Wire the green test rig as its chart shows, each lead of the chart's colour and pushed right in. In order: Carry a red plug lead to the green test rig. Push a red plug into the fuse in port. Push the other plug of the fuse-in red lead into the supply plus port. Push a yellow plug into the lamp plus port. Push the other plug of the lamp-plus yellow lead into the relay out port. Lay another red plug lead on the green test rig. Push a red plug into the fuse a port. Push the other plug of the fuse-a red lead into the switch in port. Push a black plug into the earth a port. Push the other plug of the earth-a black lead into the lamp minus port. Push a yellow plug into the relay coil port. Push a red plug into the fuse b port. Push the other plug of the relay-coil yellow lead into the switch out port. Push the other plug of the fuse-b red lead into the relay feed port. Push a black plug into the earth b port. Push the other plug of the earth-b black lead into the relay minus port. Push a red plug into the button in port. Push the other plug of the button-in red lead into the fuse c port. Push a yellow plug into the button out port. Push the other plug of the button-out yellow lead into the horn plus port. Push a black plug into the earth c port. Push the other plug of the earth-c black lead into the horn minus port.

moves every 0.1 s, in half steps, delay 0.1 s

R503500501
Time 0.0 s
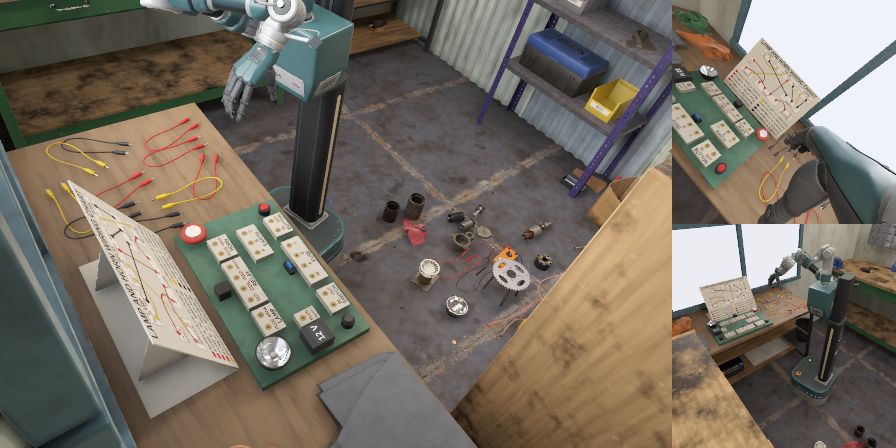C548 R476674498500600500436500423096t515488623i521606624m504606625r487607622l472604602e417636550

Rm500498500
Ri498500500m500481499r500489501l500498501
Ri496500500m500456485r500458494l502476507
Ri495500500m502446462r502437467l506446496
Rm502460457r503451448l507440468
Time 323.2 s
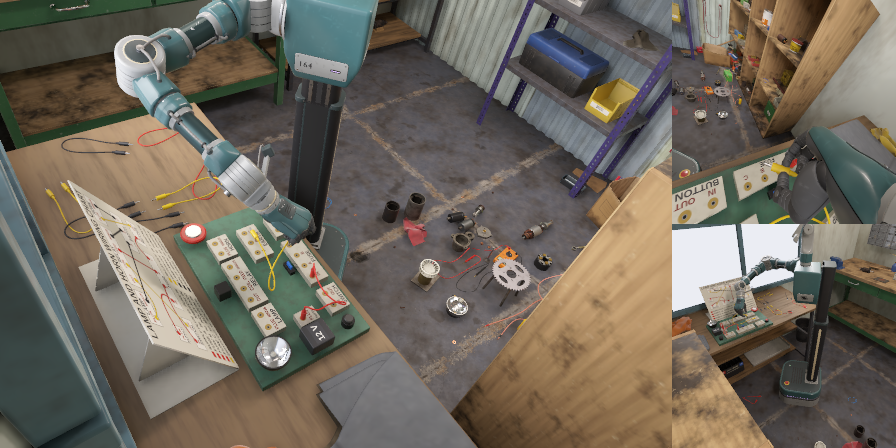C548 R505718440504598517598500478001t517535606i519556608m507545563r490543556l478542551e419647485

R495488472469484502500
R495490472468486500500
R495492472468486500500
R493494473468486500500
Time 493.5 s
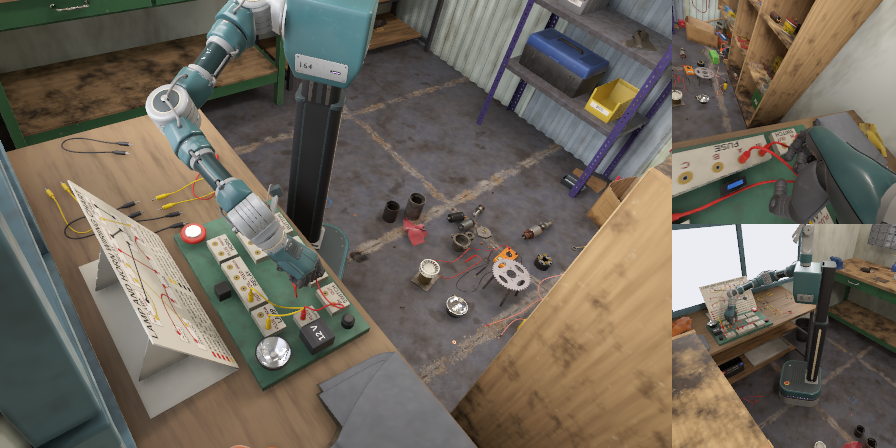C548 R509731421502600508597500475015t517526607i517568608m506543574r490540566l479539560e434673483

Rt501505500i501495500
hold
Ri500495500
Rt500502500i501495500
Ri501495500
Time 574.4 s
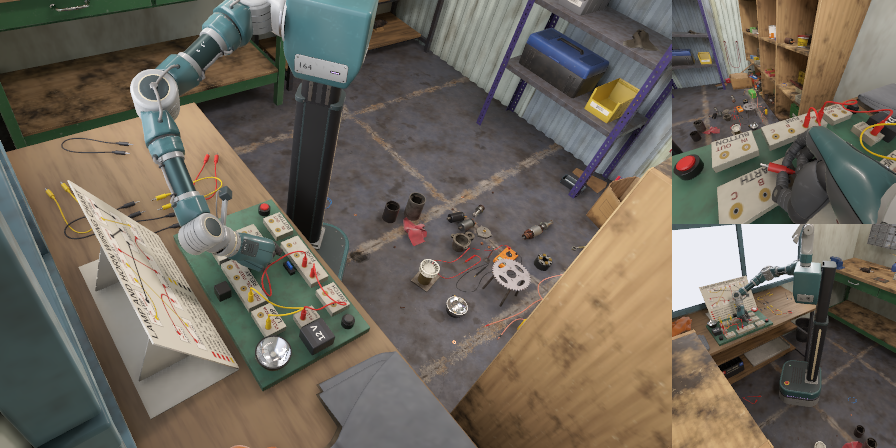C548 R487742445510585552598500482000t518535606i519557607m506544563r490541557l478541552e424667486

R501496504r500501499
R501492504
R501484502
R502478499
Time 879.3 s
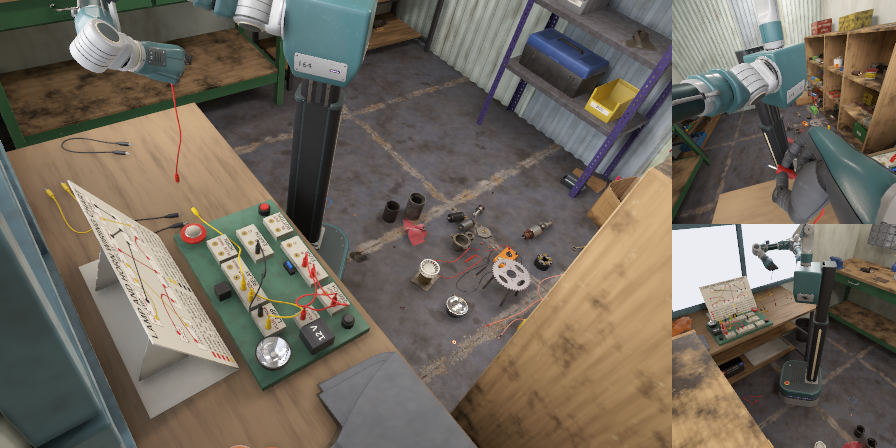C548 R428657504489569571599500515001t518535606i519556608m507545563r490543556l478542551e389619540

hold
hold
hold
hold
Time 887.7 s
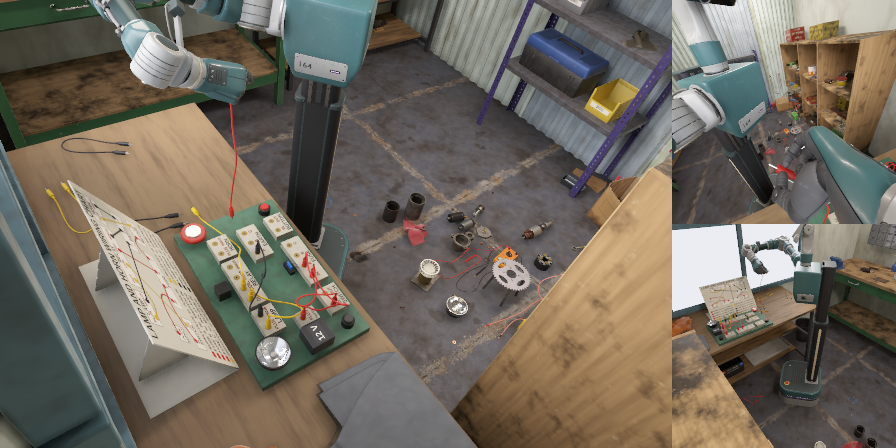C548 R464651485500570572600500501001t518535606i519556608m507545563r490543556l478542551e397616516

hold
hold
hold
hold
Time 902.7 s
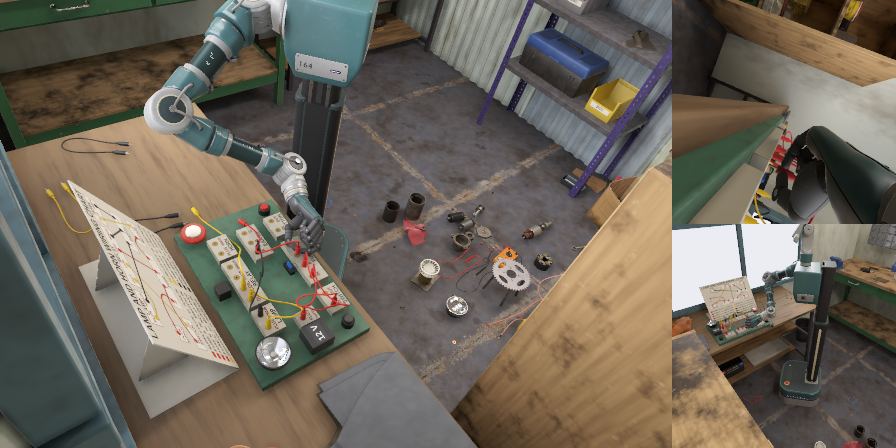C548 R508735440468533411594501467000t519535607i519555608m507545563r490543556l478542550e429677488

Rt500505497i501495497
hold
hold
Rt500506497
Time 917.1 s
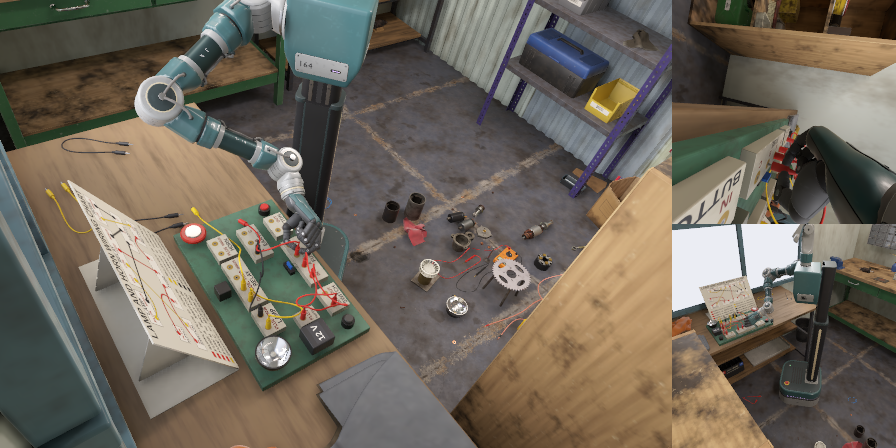C548 R507735440472552420594500467000t517536606i519557608m507545562r490543556l478542551e424670487

hold
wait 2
R500508500
hold
R500510500
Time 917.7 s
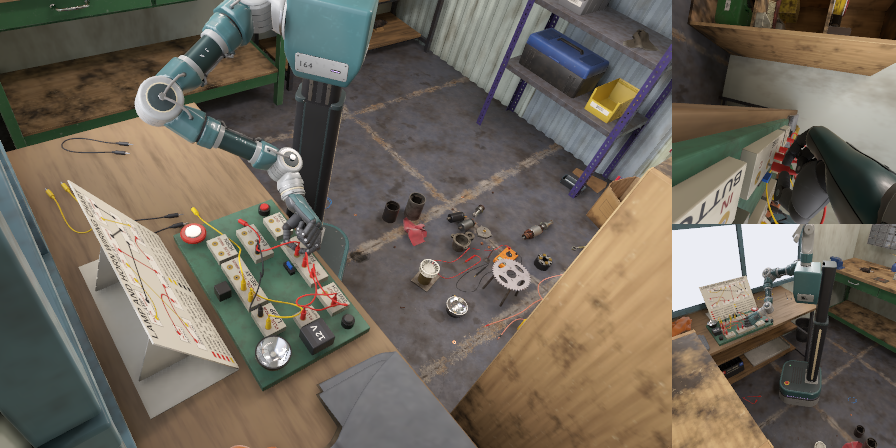C548 R507735440472553420594500467000t516536606i519557608m507545562r490543556l478542551e424671488

hold
hold
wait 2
R501510502
R501512502t504514493
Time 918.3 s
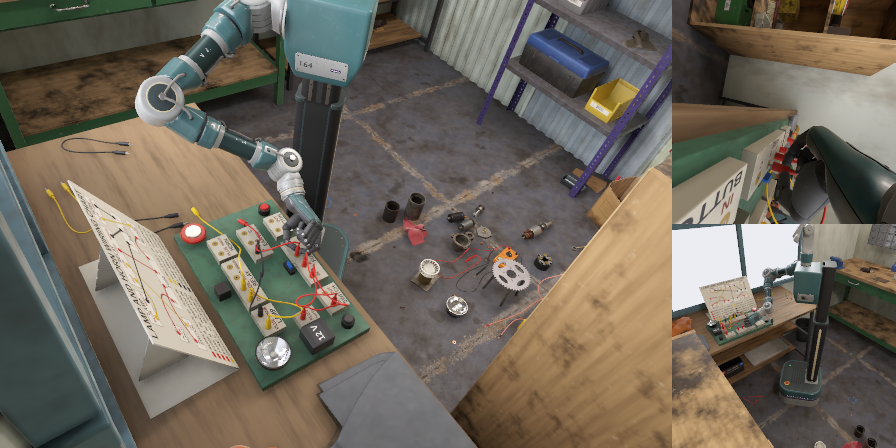C548 R508735439472553420594500467000t516536605i519557607m507545562r490543556l478542551e425671488

hold
hold
R501512502
hold
hold
R499514503
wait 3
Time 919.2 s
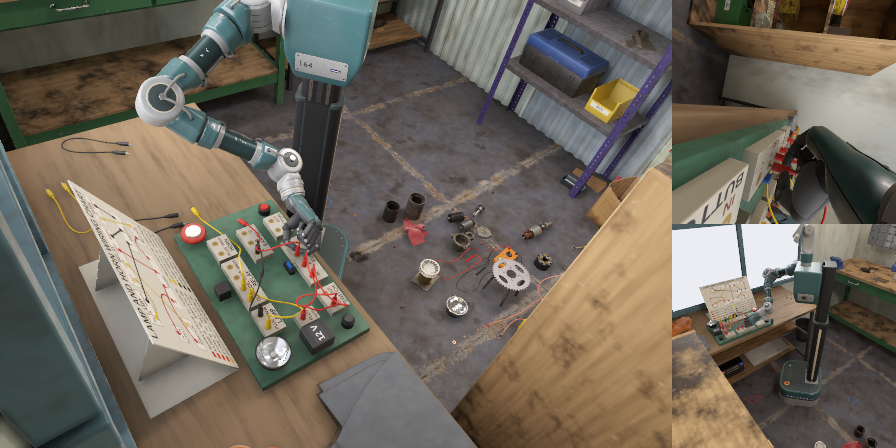C548 R508736440472552419595500467000t516536605i519556607m507545562r490543556l478542551e425671488

hold
Rt506514493i503486492
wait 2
R501514502
hold
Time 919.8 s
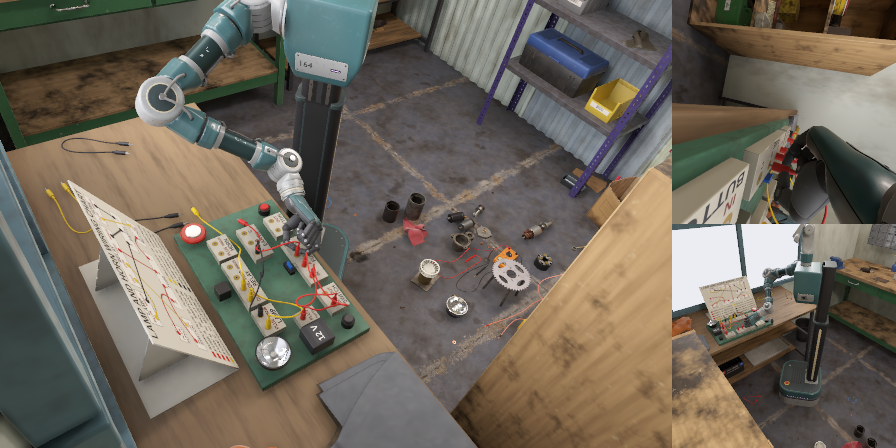C548 R507736440472552419594500467000t517536605i519556607m507545562r490543556l478542551e425671488

R501514502
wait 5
R498516501
hold
hold
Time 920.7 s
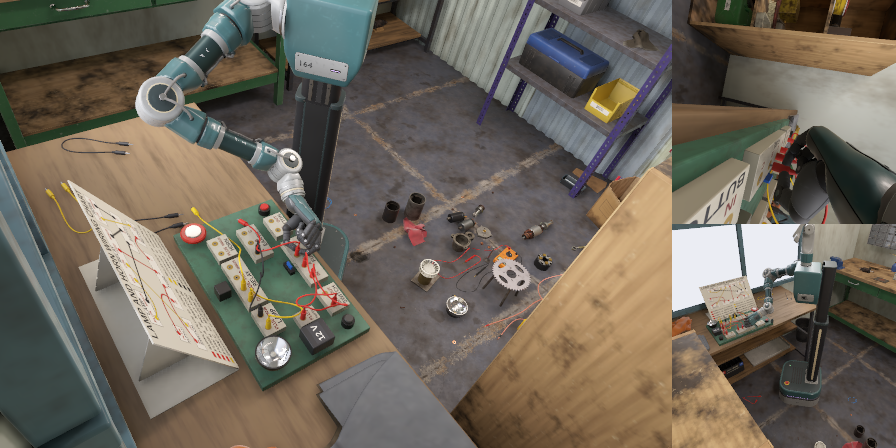C548 R507736439472552419595500467000t517536605i519556607m507545562r490543556l478542551e425671488

Rt503514493
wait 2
R499516503
hold
R499516503
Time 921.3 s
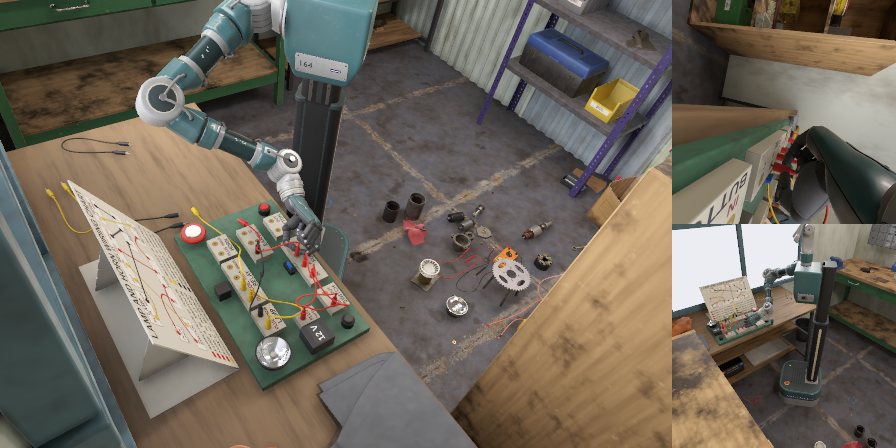C548 R507736440472552419594499467000t515536605i519556607m507545562r490543556l478542551e425672488

R499516503
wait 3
R497516503
R497518503
hold
hold
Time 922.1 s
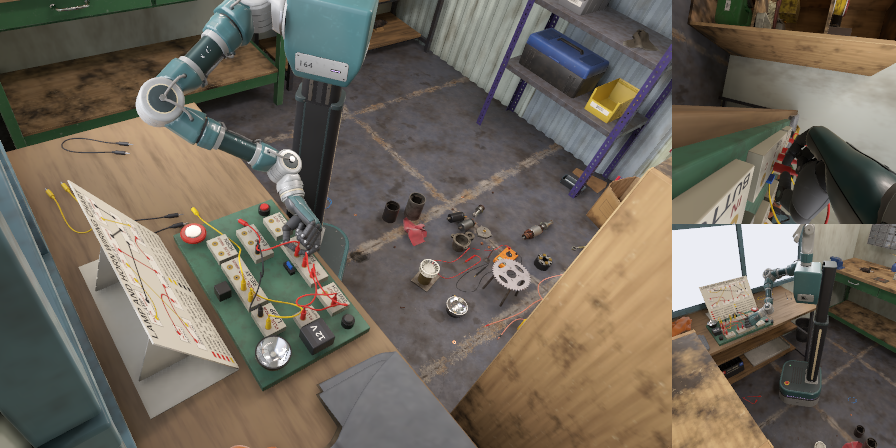C548 R507737440472553420594500467000t515536605i519557608m507545562r490543556l478542551e425672488

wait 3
R497514503
hold
R497516503
hold
hold
R497514503503500501500
hold
hold
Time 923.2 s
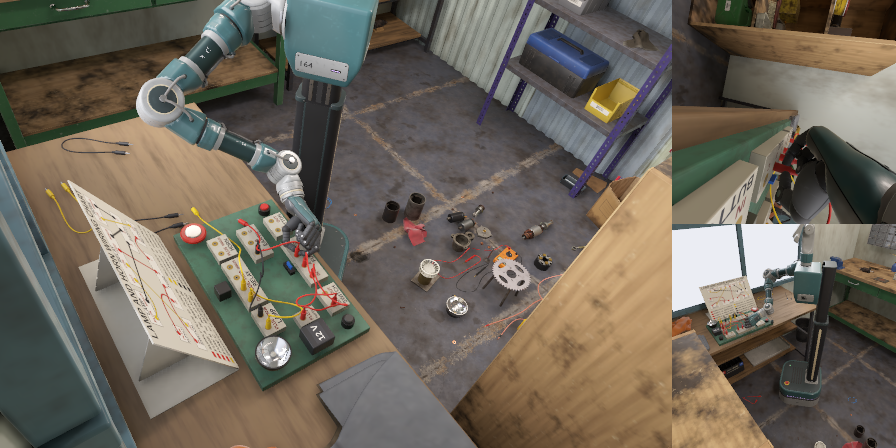C548 R507738440473553420595499467000t515536605i519557608m507545562r490543556l478542551e424672488

hold
R499510503
R499508503
R499506503
R499502503
R499500503t505513494i503485491
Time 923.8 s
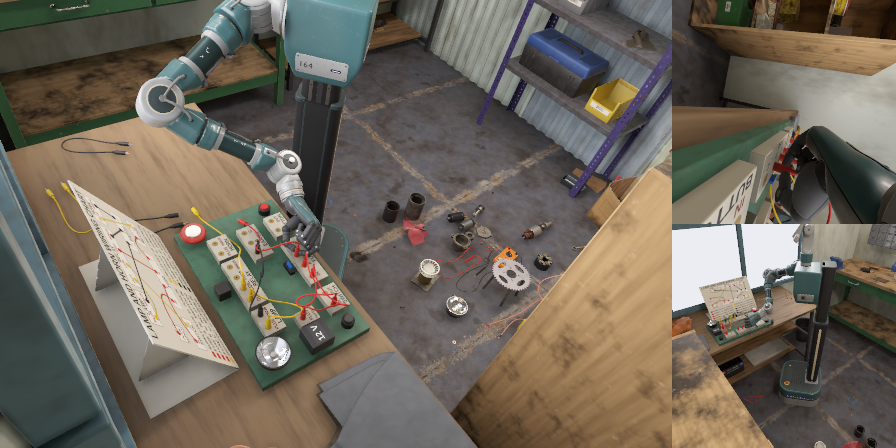C548 R507737440473553420595500467000t515536605i518557608m507545562r490543556l478542551e424672488

R498498501
R498498501
R500498500
hold
hold
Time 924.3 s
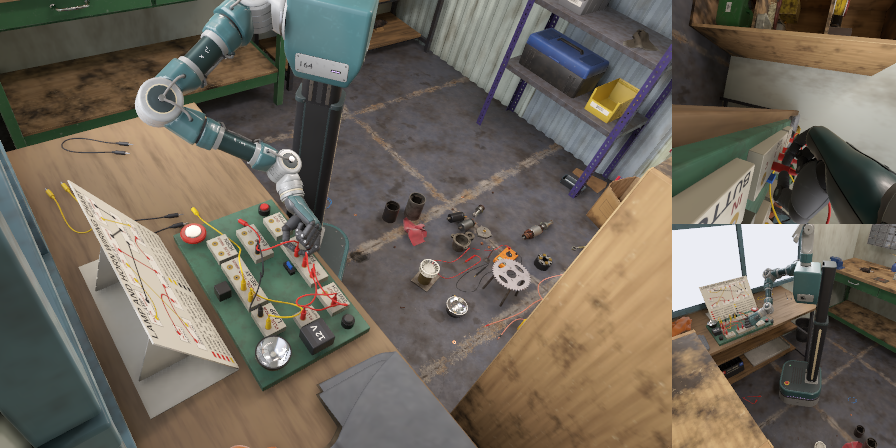C548 R507737440472553420595500467000t517536605i519557608m507545562r490543556l478542551e424672488

hold
hold
R500498500
R500496500
hold
R500496500i503484489
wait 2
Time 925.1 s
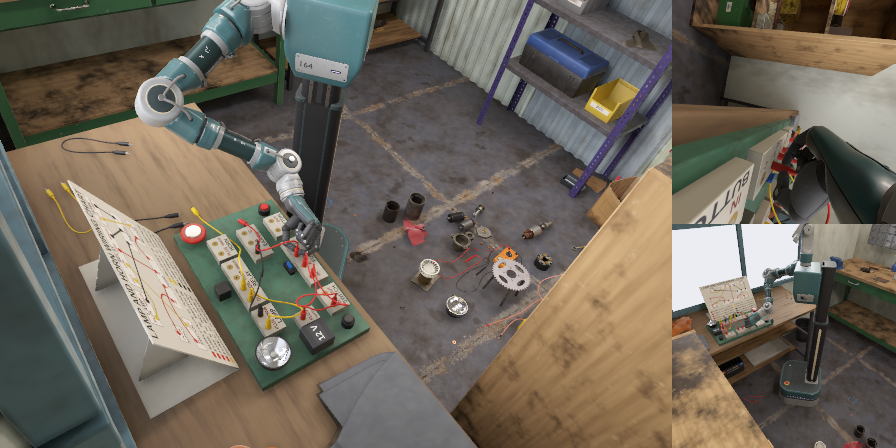C548 R507737440472553420595500467000t518536606i519557608m507545562r490543556l478542551e424672488

hold
R500494500
hold
hold
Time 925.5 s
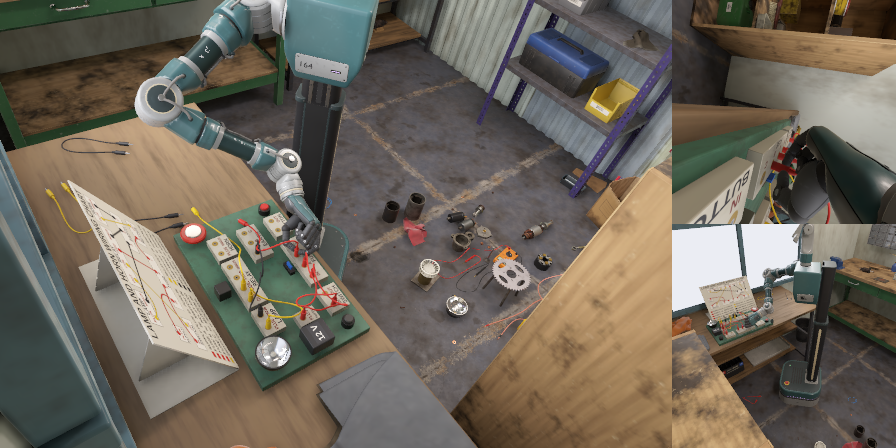C548 R507737440472553420595500467000t518536606i519557608m507545562r490543556l478542551e424672488

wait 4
R500492500
R500490500
hold
hold
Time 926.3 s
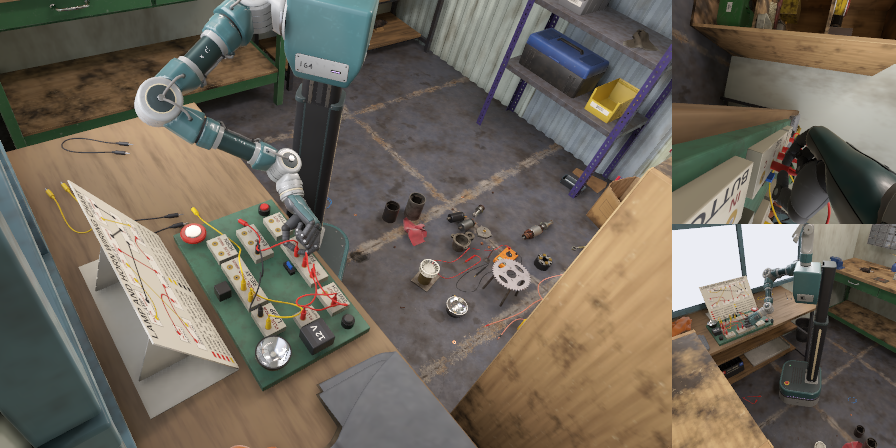C548 R507736440472553420595500467000t519536606i519557608m507545562r490543556l478542551e424671488

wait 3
R500494500t500507497i502491495
R500496500t499500500i500499500
Rt500499500i500501500e501492496
Rt500498500i499501500
Rt500498500i499501499
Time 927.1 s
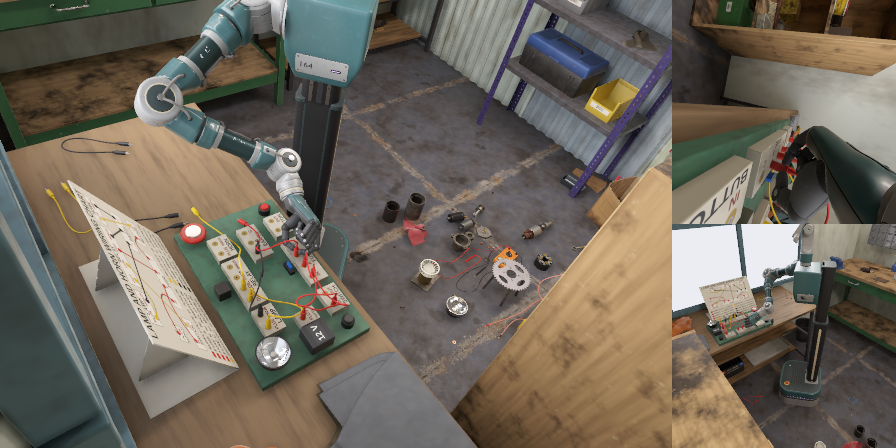C548 R507736440472553420594500467002t519535606i518559609m507545562r490543556l478542551e424671488

Rt500497501i500502499
Rt500495501i500506499m500499504r500499504l500499503
Rt499497500m500499506
Rm500500506r500498507l501498506
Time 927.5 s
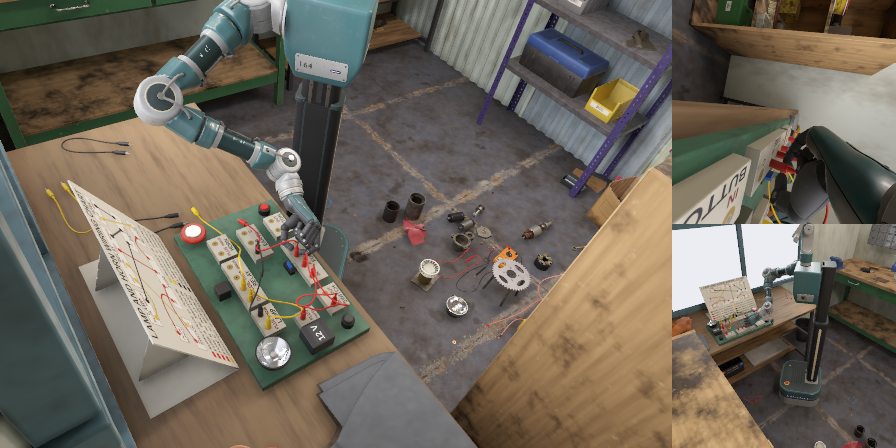C548 R507736440472553420594500467008t519530607i518563608m507544565r490542558l478541553e424670488

R503498503i499500500m499500506r500500504l501499503
R506492511m499500506r500501503l500500503
R508484518i500499500r500500502l500500502
R509478520502500499500m500500502
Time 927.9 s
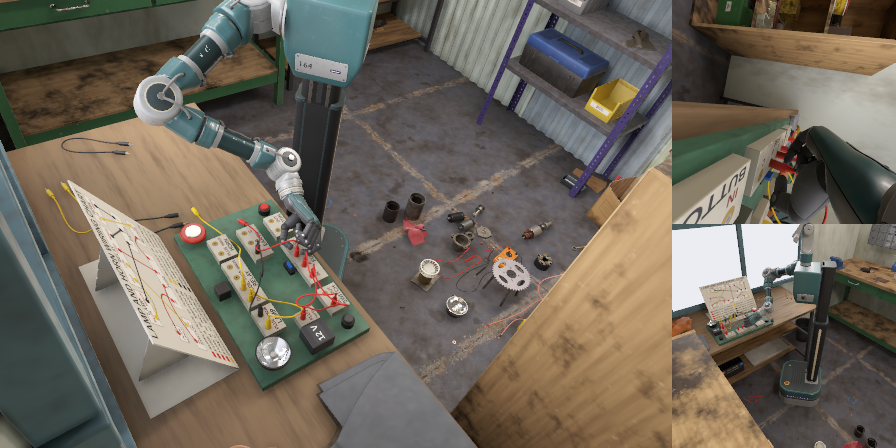C548 R507735441472553420594500467009t518530607i517565608m506543573r490542563l478540557e424670488

R508476518504498499500m500500501
R507474514506498498500r500499501l500500501
R506470513506498498500
R504466511506498498500r500499501
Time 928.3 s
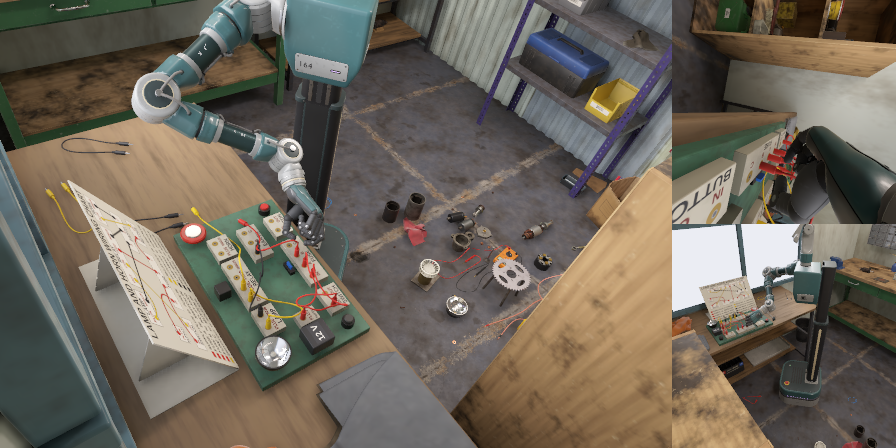C548 R508731444474555421595500468009t518530607i518564608m506543574r490541565l478540559e423668488

R503466508506498498500l501499501e490468495
R501478504
hold
hold
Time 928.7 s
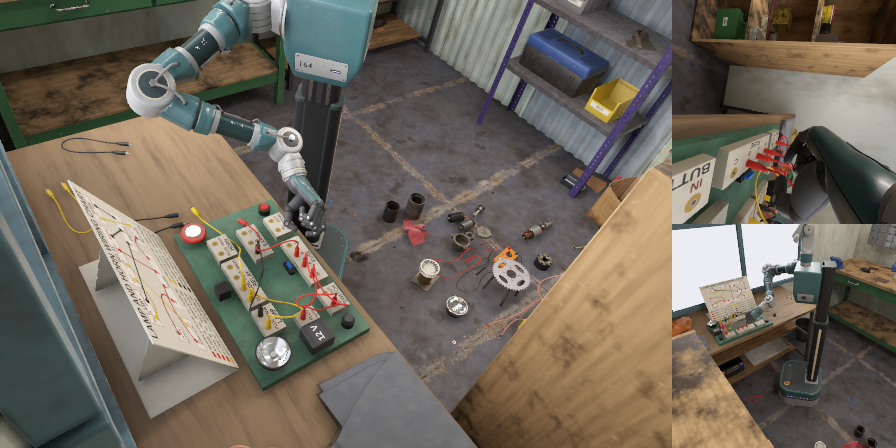C548 R508725445475558423595500469009t518530607i518564608m506543574r490540566l479539560e421663487

hold
Re493514511
Re483542531
R503500501e478564548
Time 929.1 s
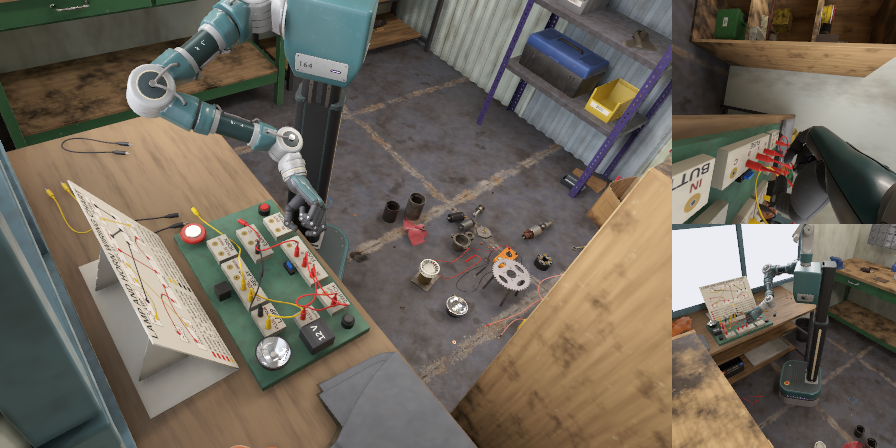C548 R509725445475558423595500469009t518530607i518564608m506543574r490540566l479539560e420667489

Re480570553
Re485568556
Re490566556
Re496566556
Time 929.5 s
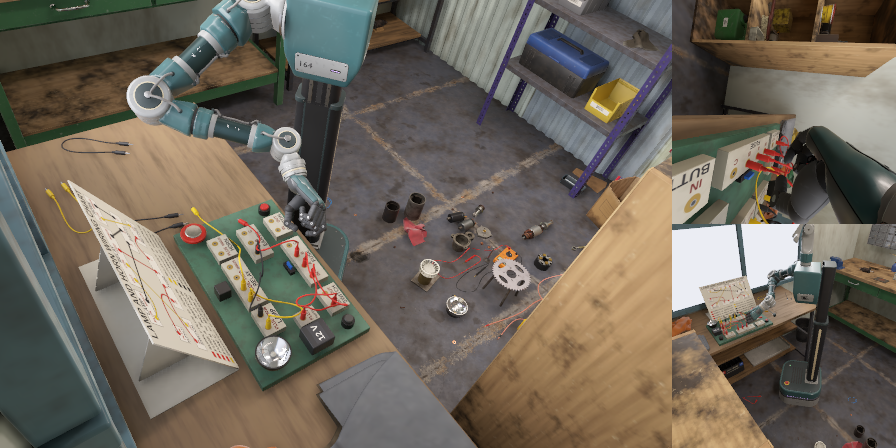C548 R509725445475559423595500469009t518530607i518564608m506543574r490540566l479539560e418678497

Re500564557
Re505562559
Re512560559
Re516560560
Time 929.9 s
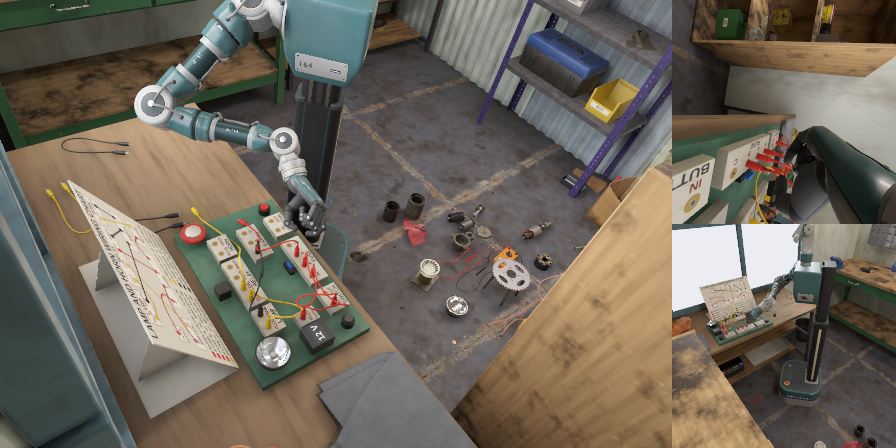C548 R508725445475559423595500469009t518530607i518564608m506543574r490540566l479539560e418691509

Re520558559
Re526554559
Re531552561
R501496504500498500500e529542554
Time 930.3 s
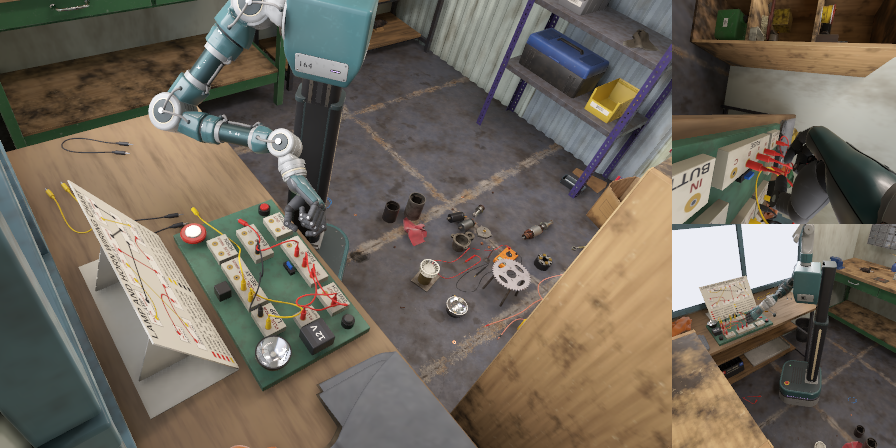C548 R509725445475559423595500469009t518530607i518564608m506543574r490540566l479539560e424705524

R496492506504496499500
R490482508510494499500
R479472512518490498500
R473464520526486495500
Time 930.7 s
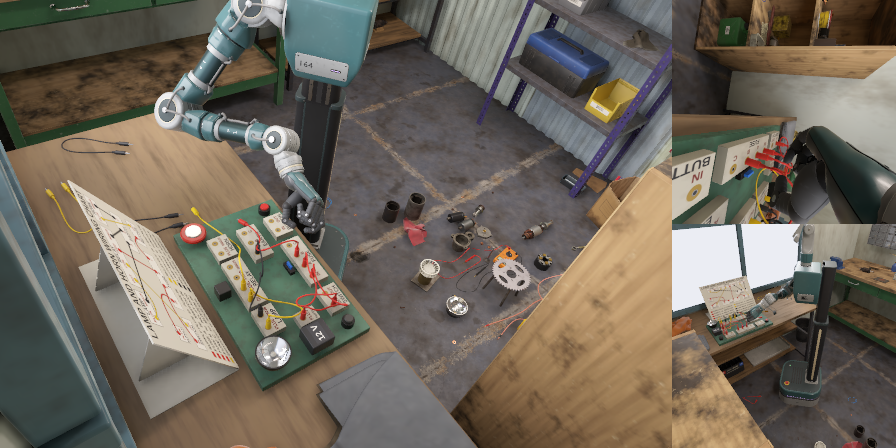C548 R507723447478563425596501473009t518530607i518564608m506543574r490540566l479539560e424706526

R468462524530484494500
R465464527532482493500
R462470530532482495500
R460476531532482495500
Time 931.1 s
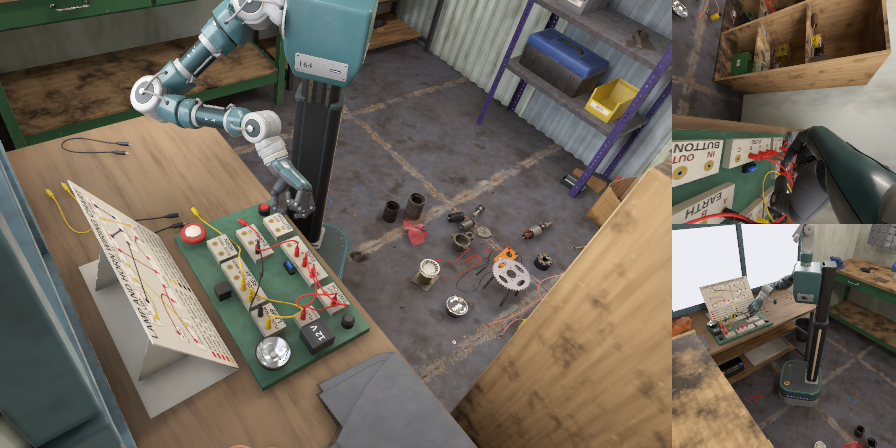C548 R500716452489577437599501484009t518530607i518564608m506543574r490540566l479539560e413694522

R458484531533480497500
R453490531532478500500
R449496530530478502500
R444502528531478504500
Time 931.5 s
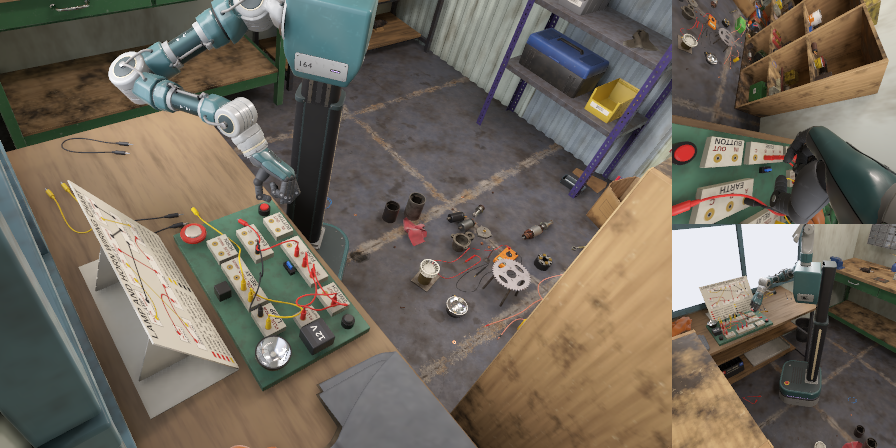C548 R491714459498589455600502499009t518530607i518564608m506543574r490540566l479539560e402680522

R434506524529476505500
R428510525529476505500
R426512523529476505500
R426514523529476505500
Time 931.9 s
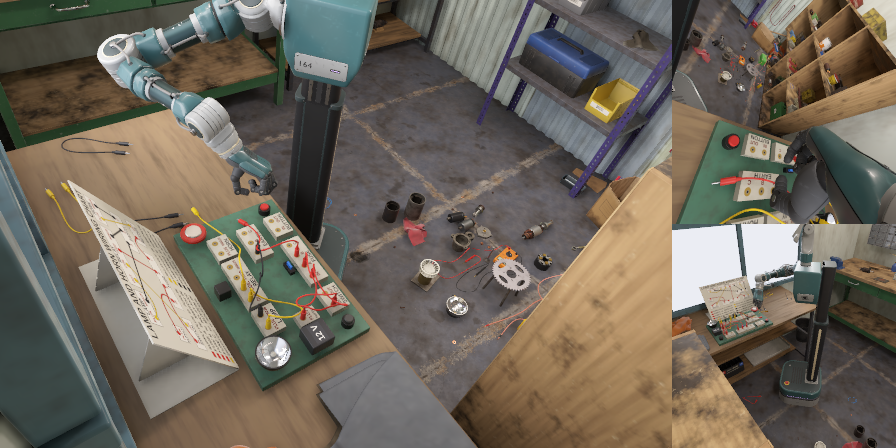C548 R477715465501596474599503517009t518530607i518564608m506543574r490540566l479539560e396672526

R427516521529476505500
R427518523530476507500
R427520523528478507500
R426526523526480508500
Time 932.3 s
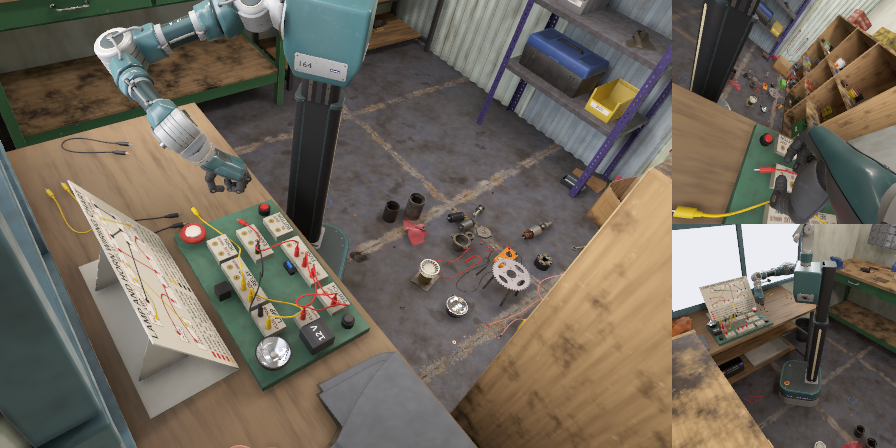C548 R462719470501600493594501534009t518530607i518564608m506543574r490540566l479539560e394669528

R426536523522482509500
R427548523518484511500
R437560519517484511500
R452568514516486509500
